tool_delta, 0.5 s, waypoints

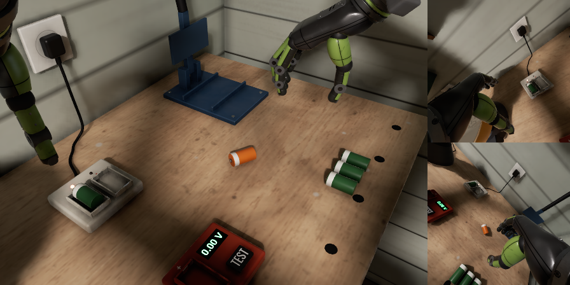R 138 284 472, 1 100 0, -92 1 38, 62, tips 15 10 124, 21 87 126, 4 88 125, -12 88 122, -27 88 110. L -208 209 282, 0 100 0, 81 0 -59, 96, tips 15 12 123, 21 -106 124, 4 -106 125, -13 -107 122, -28 -104 102. Camera 1337, -2 63 78, 100 3 0

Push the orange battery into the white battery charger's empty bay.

R509586570499500432504t500496500i500501500m500499500r500500500l499502500 L500501500500500500500
